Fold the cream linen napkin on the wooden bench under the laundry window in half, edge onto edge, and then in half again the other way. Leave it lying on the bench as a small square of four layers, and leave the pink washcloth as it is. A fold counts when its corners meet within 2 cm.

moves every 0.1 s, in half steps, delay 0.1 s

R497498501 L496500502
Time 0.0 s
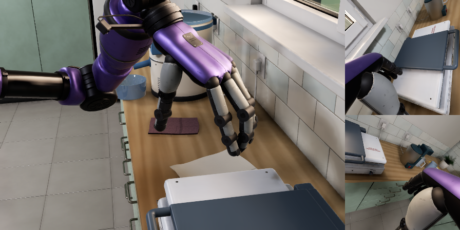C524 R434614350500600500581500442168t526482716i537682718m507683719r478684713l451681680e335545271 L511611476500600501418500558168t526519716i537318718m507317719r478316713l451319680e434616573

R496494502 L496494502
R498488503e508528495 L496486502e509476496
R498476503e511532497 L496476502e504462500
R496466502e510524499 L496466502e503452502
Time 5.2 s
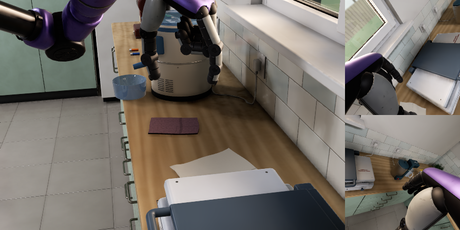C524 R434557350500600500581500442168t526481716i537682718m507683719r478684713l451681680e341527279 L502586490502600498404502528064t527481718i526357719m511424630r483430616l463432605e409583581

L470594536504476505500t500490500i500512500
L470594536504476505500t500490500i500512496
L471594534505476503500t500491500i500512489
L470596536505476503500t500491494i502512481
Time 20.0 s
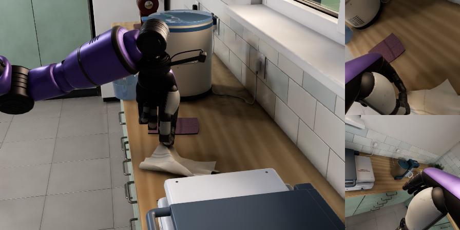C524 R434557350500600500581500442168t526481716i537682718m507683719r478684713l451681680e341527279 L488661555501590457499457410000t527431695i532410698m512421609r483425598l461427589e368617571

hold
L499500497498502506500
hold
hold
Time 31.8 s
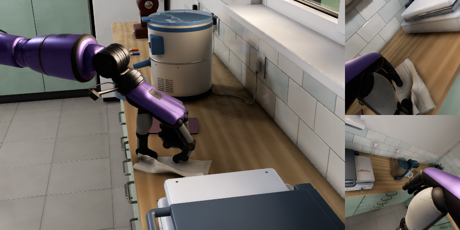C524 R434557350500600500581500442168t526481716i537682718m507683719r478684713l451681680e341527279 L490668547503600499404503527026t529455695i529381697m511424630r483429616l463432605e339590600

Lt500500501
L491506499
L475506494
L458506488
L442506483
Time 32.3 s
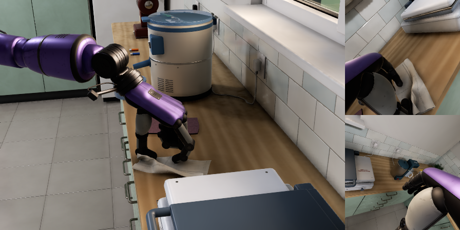C524 R434557350500600500581500442168t526481716i537682718m507683719r478684713l451681680e341527279 L487668546503600499404503527024t528453695i529381697m511424630r483429616l463432605e335590599

L442506483t501502502
L452508486
L468508491t501503502
hold
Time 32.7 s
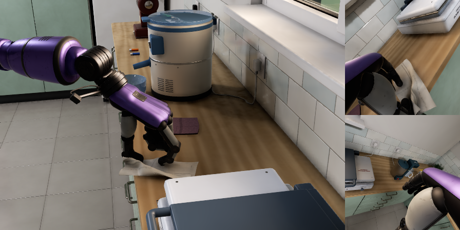C524 R434557350500600500581500442168t526481716i537682718m507683719r478684713l451681680e341527279 L477668542505600500404505526023t528452695i529381698m511424630r483429616l463432605e326591598

L493508500t501505502
hold
Lt501505502
Lt501505502
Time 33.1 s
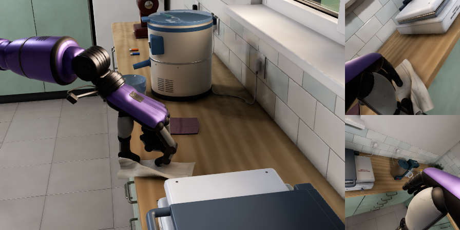C524 R434557350500600500581500442168t526481716i537682718m507683719r478684713l451681680e341527279 L476668542503600499404503527024t529453695i529381698m511424630r483429616l463432605e326591598

hold
L493508500498508499500t500505502e531490510
L490508496498518499500t500505502e537474521
L490508496500524500500t500505502e534486514
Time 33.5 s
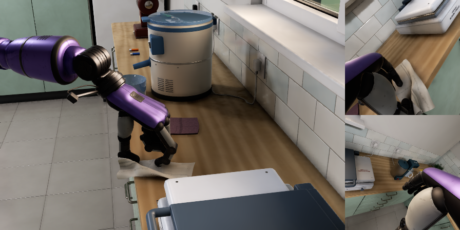C524 R434557350500600500581500442168t526481716i537682718m507683719r478684713l451681680e341527279 L476668541503600499406503533025t529454695i529381698m511424630r483429616l463432605e328587601

L490508496500526500500e532510499
L490508496498524499500t500505502e532508499
L489508498498524499500e533510497
L489508498497524501500e532522490
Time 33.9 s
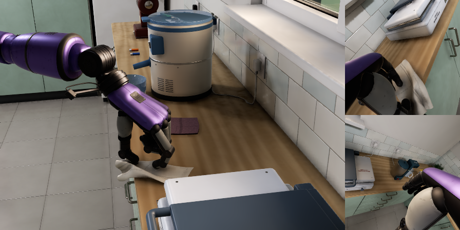C524 R434557350500600500581500442168t526481716i537682718m507683719r478684713l451681680e341527279 L475668540503600499413503549026t529455696i529381698m511424630r483429616l463432605e330585602

L490508496497524501500e536516495
L492508495497524501500
L490508496500524500500
L490508496500522500500
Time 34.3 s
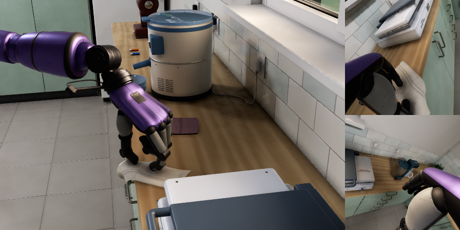C524 R434557350500600500581500442168t526481716i537682718m507683719r478684713l451681680e341527279 L474668538503600498425503566027t529456696i529381698m511424630r483429616l463432605e334584603

L490508496497522501500t500503502
L492508497497514501500
L494508501
hold
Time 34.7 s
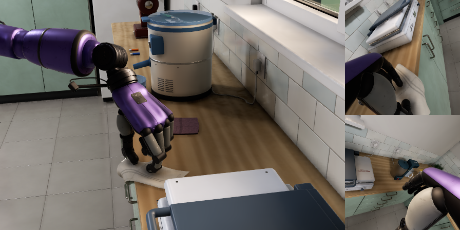C524 R434557350500600500581500442168t526481716i537682718m507683719r478684713l451681680e341527279 L473668537503600498432503574027t528456696i529381698m511424630r483429616l463432605e337583604

Lt501502502
hold
hold
L498508503498494499500
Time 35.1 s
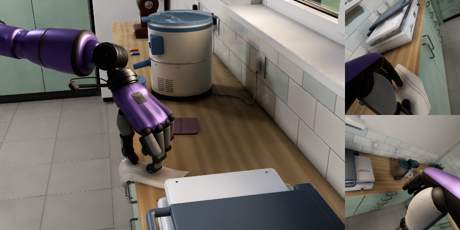C524 R434557350500600500581500442168t526481716i537682718m507683719r478684713l451681680e341527279 L473668538502600498432503573027t529456696i529381698m511424630r483429616l463432605e337583604

L502508504499484502500t501502502
L507510504501476503500t500501502
L508510505502474501500
L508508505501474498500
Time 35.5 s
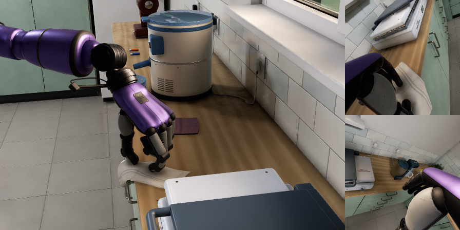C524 R434557350500600500581500442168t526481716i537682718m507683719r478684713l451681680e341527279 L475668538500600499422500562027t529456696i529382697m511424630r483429616l463432605e336584603

L508508505501474498500t499500501
L509510508499474497500t499499501
L509508508499474497500
L507508507499476497500t499499501i499499501
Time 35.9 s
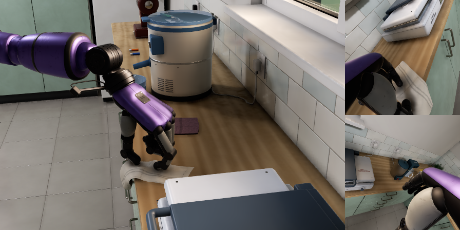C524 R434557350500600500581500442168t526481716i537682718m507683719r478684713l451681680e341527279 L477668539500600499411500545027t529456696i529382697m511424630r483429616l463432605e333590600

L507510507501476498500t499499500
L506508509501474498500
L505508508501474498500t500499500
L503508507501474498500t500499500
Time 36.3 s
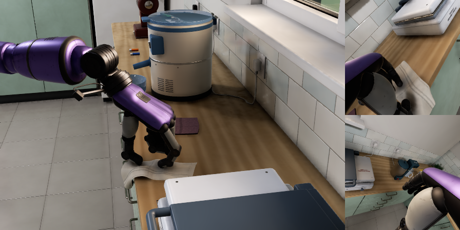C524 R434557350500600500581500442168t526481716i537682718m507683719r478684713l451681680e341527279 L479668540500600499404501527026t528455696i529382697m511424630r483429616l463432605e331597594

L500508507503476499500
L498508506503476499500i499499501
L497508508502474501500
L497508505502480501500
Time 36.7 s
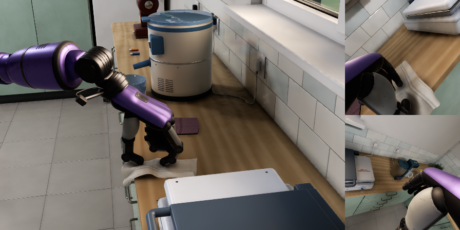C524 R434557350500600500581500442168t526481716i537682718m507683719r478684713l451681680e341527279 L480668541501600499400501508025t528454696i529382697m511424630r483429616l463432605e328605587

hold
L498508503t501500501i499498502
hold
hold
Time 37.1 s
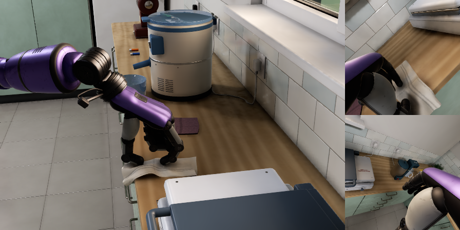C524 R434557350500600500581500442168t526481716i537682718m507683719r478684713l451681680e341527279 L480668542502600500400502504025t528454696i529382698m511424630r483429616l463432605e328607585

Lt501499500
L495502504
L491486506
L485472509500496500500
L477466514499490494500t500501500i500500499
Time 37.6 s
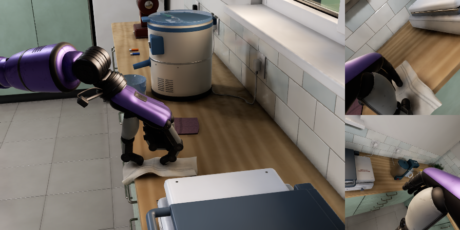C524 R434557350500600500581500442168t526481716i537682718m507683719r478684713l451681680e341527279 L479666542502600500400502504025t529453696i528380699m511424630r483429616l463432605e327606586

L467472522501486491500i501501499
L454478535502482489500i500501499
L440484547499482490500
L427490560499482490500
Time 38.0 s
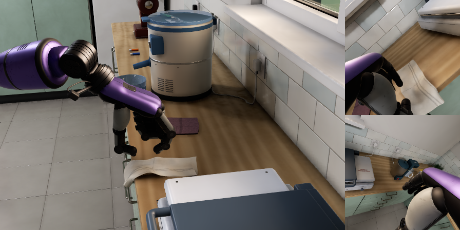C524 R434557350500600500581500442168t526481716i537682718m507683719r478684713l451681680e341527279 L472660548509600501401509493026t529454696i529381698m511424630r483429616l463432605e310608580

L434494556501484491500
L464498531
L490502508
hold
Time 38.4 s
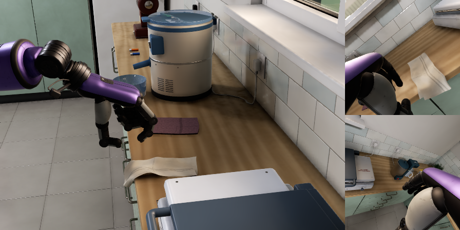C524 R433557350500600500581500442168t526481716i537682718m507683719r478684713l451681680e341527279 L462658557516599502403516484026t529454696i529381698m511424630r483429616l463432605e296607574

hold
hold
hold
L496500502
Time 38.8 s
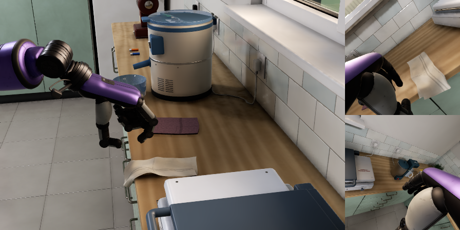C524 R434557350500600500581500442168t526481716i537682718m507683719r478684713l451681680e341527279 L462658557514599502402514484026t529454696i529381698m511424630r483429616l463432605e298607575

L496502502
hold
hold
hold
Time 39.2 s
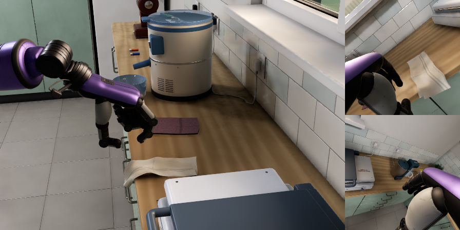C524 R434557350500600500581500442168t526481716i537682718m507683719r478684713l451681680e341527279 L462658557514599502402514484026t529454696i529381698m511424630r483429616l463432605e297607575

L498510466500502496500
L498520432502506489500e507538459
L494522427504506486500e498528466
L490518444501506484500e489512479
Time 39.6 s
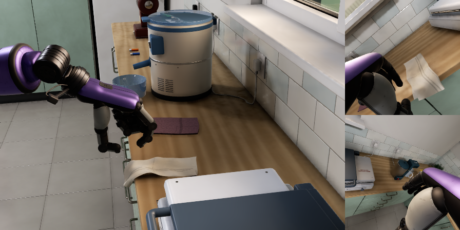C524 R434557350500600500581500442168t526481716i537682718m507683719r478684713l451681680e341527279 L462661548518598503403519487026t529454696i529381698m511424630r483429616l463432605e294609569

L485518467501506477500e463512460
L479520484500504469500e435516426
L473518495499502464500
L472516499501500461500e427514398
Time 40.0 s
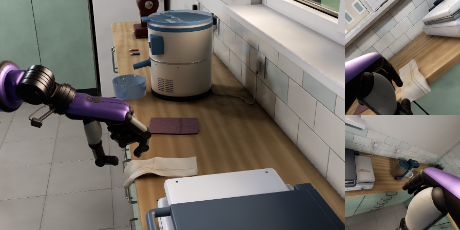C524 R434557351500600500581500442168t526481716i537682718m507683719r478684713l451681680e341527279 L460665542535593505407536490026t529454696i529381698m511424630r483429616l463432605e278609556

L475518503503500462500e444518401
L479522503503500462500e463528394
L487528501501498461500e483544381
L491532499502498463500
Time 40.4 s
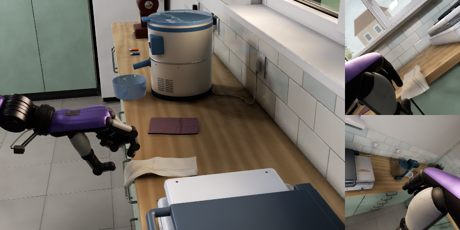C524 R434557350500600500581500442168t526481716i537682718m507683719r478684713l451681680e341527279 L458667542561579507421561492026t529454696i529381698m511424630r483429616l463432605e265611535

L496532495501500468500
L504524498502498475500e535554399
L519514503501498487500e543542454
L533504507e545534495
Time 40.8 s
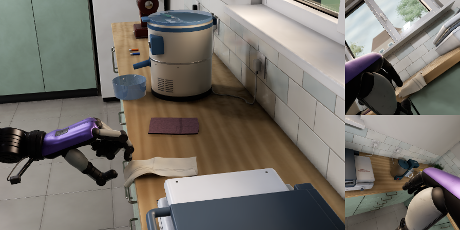C524 R434557350500600500581500442168t526481716i537682718m507683719r478684713l451681680e341527279 L459671542578562508438578494026t529454696i529381698m511424630r483429616l463432605e268620514

L538498507498498503500e543526515
L529494506e534518521
L516482505498498506500
L505470503499498509500
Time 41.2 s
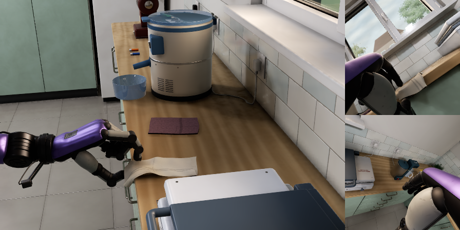C524 R434557350500600500581500442168t526481716i537682718m507683719r478684713l451681680e341527279 L466670543577563508437578493026t529454696i529381698m511424630r483429616l463432605e273622518

L503462502499500513500
L503466502499500516500
L502480501
hold
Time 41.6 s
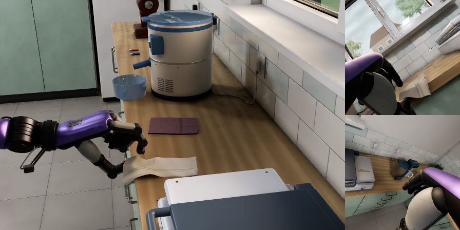C524 R434557350500600500581500442168t526481716i537682718m507683719r478684713l451681680e341527279 L467664543570571508429570492026t529454696i529381698m511424630r483429616l463432605e272618531

L496500502
hold
hold
L499500502500500500500
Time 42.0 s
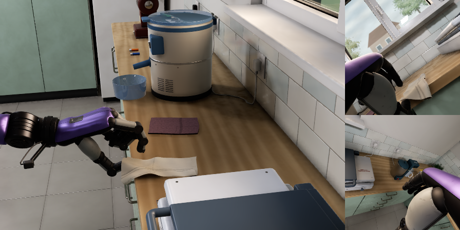C524 R434557350500600500581500442168t526481716i537682718m507683719r478684713l451681680e341527279 L467664543570571508430571492026t529454696i529381698m511424630r483429616l463432605e271618530

hold
Lt500498500i500502500
Lt500496500i500505500
hold
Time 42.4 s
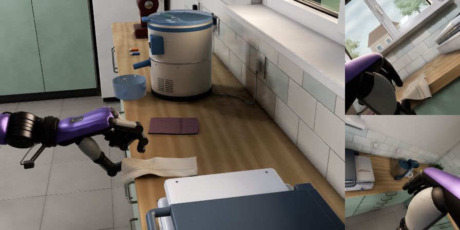C524 R434557350500600500581500442168t526481716i537682718m507683719r478684713l451681680e341527279 L467664543570571508430571492024t529453696i529382698m511424630r483429616l463432605e271618530

Lt500496500i501506500
Lt500494500i501506500
Li501506500
Li500506500
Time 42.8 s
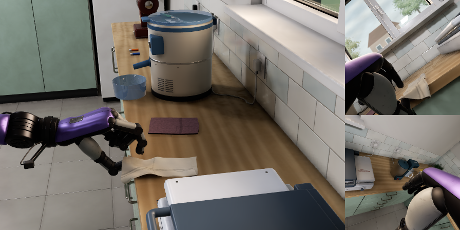C524 R434557350500600500581500442168t526481716i537682718m507683719r478684713l451681680e341527279 L467664543570571508430571492014t529447696i530389699m511424630r483429616l463432605e271618530

Lt500498500i500506500
Lt500498500i500506499
Lt500497500i501506499
Lt500497500i501506500
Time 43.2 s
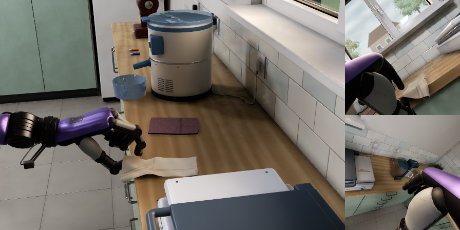C524 R434557350500600500581500442168t526481716i537682718m507683719r478684713l451681680e341527279 L467664543570571508430571492008t529444696i530395698m511424630r483429616l463432605e271618530

Lt500497500i501505500
Lt500496500i500506500
Lt500496500i500506500
Lt500496500i500506500
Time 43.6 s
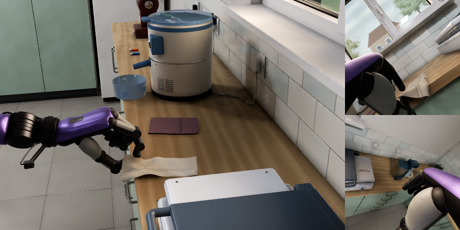C524 R434557350500600500581500442168t526481716i537682718m507683719r478684713l451681680e341527279 L467664543570571508430571492000t529439696i531402699m511424630r483429616l463432605e271618530

Lt500496500i501506499
Lt500496500i501507499
Lt500495500i501506499
Lt500495500
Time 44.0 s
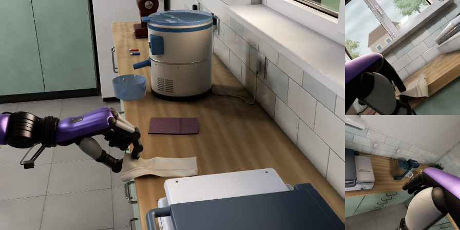C524 R434557350500600500581500442168t526481716i537682718m507683719r478684713l451681680e341527279 L467664543570571508430571492000t529435697i532408699m511424630r483429616l463432605e271618530

Lt500494499
Lt501494497i501508496m500499499r500500498l500499498
Lt502487494i503515492m500500495r500500495l501500496
Lt503480491i504521488m500501494r500500495l501499495
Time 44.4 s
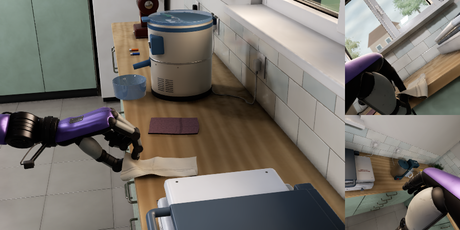C524 R434557350500600500581500442168t526481716i537682718m507683719r478684713l451681680e341527279 L467664543570571508430571492000t529434697i532409699m511424628r483429613l463432602e271618530

Lt502480491m500500494r500500495l501499496
Lm500500494r500500495l501499496
Lm500500494r500499495l501499496e516510508
Lm500500495r499499495l501499496
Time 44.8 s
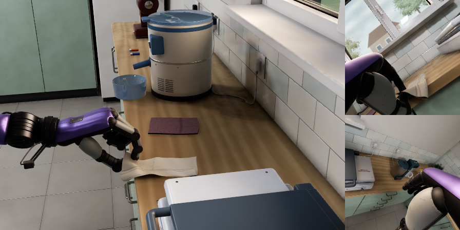C524 R434557350500600500581500442168t526481716i537682718m507683719r478684713l451681680e341527279 L467664543570571508430571492000t530434696i532409699m511424620r483430608l463430597e271618531

Lm500500495r499499495l500499496
Lm500500495r499499495l500499496
Lm500499495r500499496l500499496
Lr500498497l500499497
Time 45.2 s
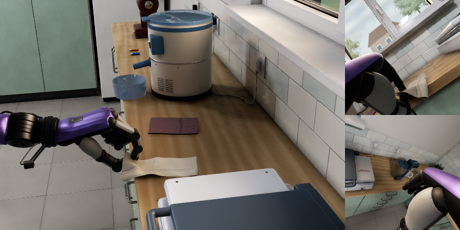C524 R434557350500600500581500442168t526481716i537682718m507683719r478684713l451681680e341527279 L467664543570571508430571492000t529434696i532409699m512424613r483429601l462429592e271618531

L497498501m500498497l500498498
Lm500498498r499497498
hold
Lr499498499
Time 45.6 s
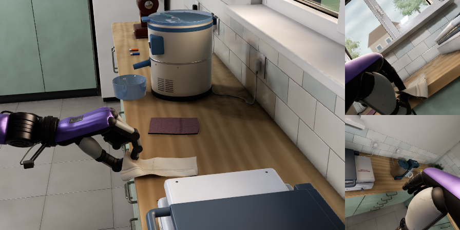C524 R434557350500600500581500442168t526481716i537682718m507683719r478684713l451681680e341527279 L467664543570571508430571492000t529434696i532409699m512421610r483426598l462427589e271618531

hold
L499498502
L503492502499502509500
L509484501497504519500
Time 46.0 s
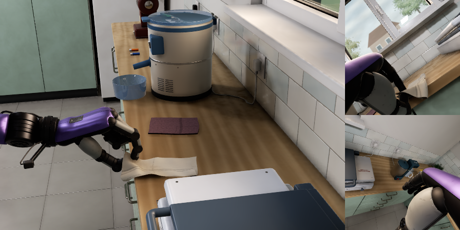C524 R434557350500600500581500442168t526481716i537682718m507683719r478684713l451681680e341527279 L467664543570571508429570492000t529434696i532409699m512421609r482425598l461426589e272617535

L513480499497506527500
L511480497498508529500e572450663
L513480494498508529500e586452649
L515478491497508531500e602456638
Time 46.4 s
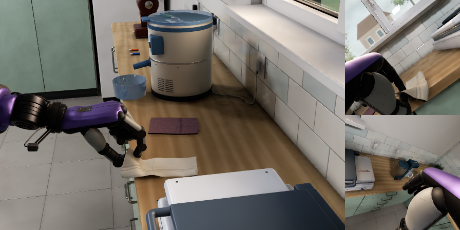C524 R434557350500600500581500442168t526481716i537682718m507683719r478684713l451681680e341527279 L469661542555584504417555494000t529434696i532409699m512421609r482425598l461426589e282605566

L519478493499508532500e617464621
L525478494498506534500e631474604
L531478496499504535500e645490582
L535476494499504535500e655502562
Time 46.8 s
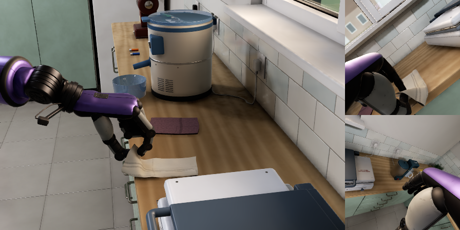C524 R434557350500600500581500442168t526481716i537682718m507683719r478684713l451681680e341527279 L473658540533594501406533496000t529434696i532409699m512421609r482425598l461426589e303596587

L538478496499504535500e662512543
L542480498499502535500e668520526
L543482499501502536500e674522513
L547482501502502534500e680504511
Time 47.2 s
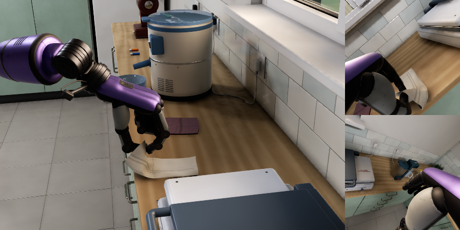C524 R434557350501600500581500442168t526481716i537682718m507683719r478684713l451681680e341527279 L479655539507600499400507498000t529434696i532409699m512421609r482425598l461426589e331598594

L551484501500500533500
L552486504499500535500
L553490505499500535500
L557492507500496531500
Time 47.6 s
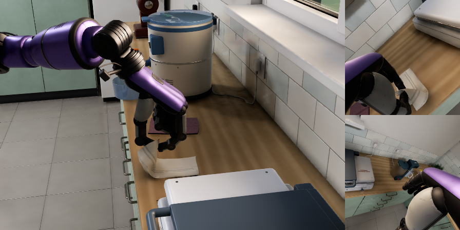C524 R434557350501600500581499442168t526481716i537682718m507683719r478684713l451681680e341527278 L487653538479598499402479499000t529434696i532409699m512421609r482425598l461426589e364591597

L555496506501490529500
L554500508500484526500
L554504508499482523500e631434483
L537504509499486513500e592444489
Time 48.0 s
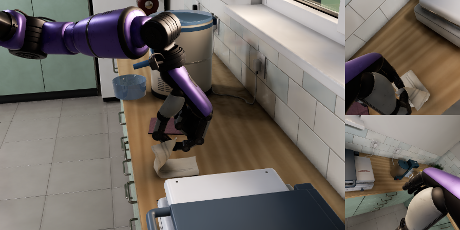C524 R434557350501600500581499442168t526481716i537682718m507683719r478684713l451681680e341527278 L497653539454589496412454492000t529434696i532409699m512421609r482425598l461426589e392579595

L516500508e542474493
hold
hold
hold
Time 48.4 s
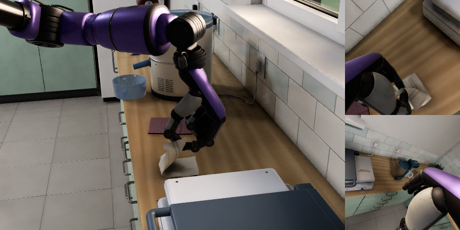C524 R434557350500600500581500442168t526481716i537682718m507683719r478684713l451681680e341527279 L501653540450586493414450488000t529434696i532409699m512421609r482425598l461426589e395576595

hold
L503506499500488500500
L506506502499476502500
L507508504499470502500
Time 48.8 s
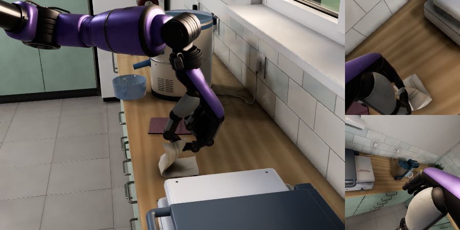C524 R434557350500600500581500442168t526481716i537682718m507683719r478684713l451681680e341527279 L502654539452587490414451483000t529434696i532409699m512421609r482425598l461426589e394577594

L508510505500470500500
L511510502500472500500
L509508501500474500500
L506508502500474500500
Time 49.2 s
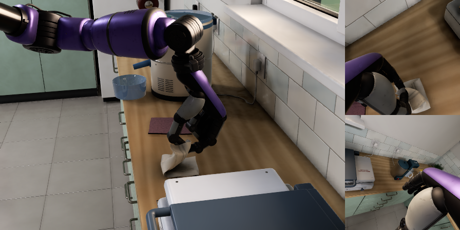C524 R434557350500600500581500442168t526481716i537682718m507683719r478684713l451681680e341527279 L505656540455587479421450464000t529434696i532409699m512421609r482425598l461426589e395580593

L505508503500474500500
L502506501500484500500
hold
hold
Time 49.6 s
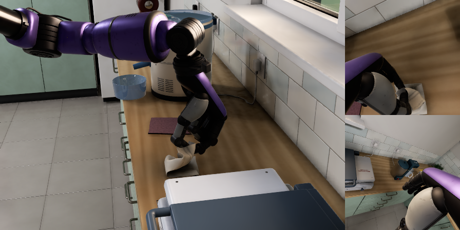C524 R434557350500600500581500442168t526481716i537682718m507683719r478684713l451681680e341527279 L506658539458586472427450453000t529434696i532409699m512421609r482425598l461426589e395582591

hold
hold
L497498501
hold
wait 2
